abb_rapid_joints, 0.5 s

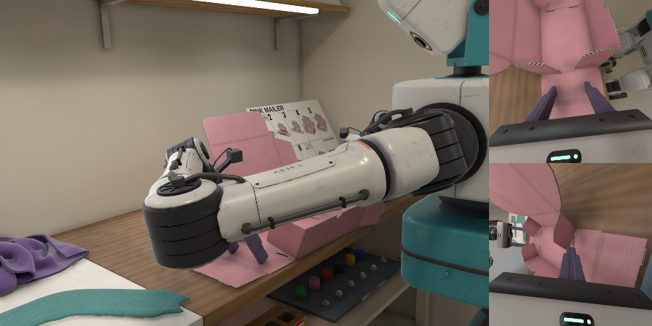R joints 60 73 -65 117 113 -53 36, 429 -162 54, 18 72 -66, -1 -67 -74, 0. L joints 70 63 -71 109 106 -72 -50, 424 176 19, -1 -53 -85, -100 2 0, 71. Torso joints 306. Base. Camera -168 806 380, 67 -72 -20, -74 -67 -4
T_ROB_R: MoveAbsJ [60.2,73.4,-64.7,116.9,113.3,-52.6,35.8], vmax, fine, tool0;
T_ROB_R: g_MoveTo 0.0;
T_ROB_L: MoveAbsJ [69.5,63.2,-71.0,109.3,105.8,-71.7,-50.0], vmax, fine, tool0;
T_ROB_L: g_MoveTo 71.2;
Set_torso [306.1];
Set_base [0.0,0.0,0.0];

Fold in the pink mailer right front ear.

T_ROB_R: MoveAbsJ [56.1,84.2,-62.4,117.4,126.9,-59.4,21.8], vmax, fine, tool0;
T_ROB_L: MoveAbsJ [68.8,62.9,-71.7,109.2,104.6,-70.9,-49.9], vmax, fine, tool0;
T_ROB_L: g_MoveTo 69.7;
Set_base [0.1,0.0,0.0];
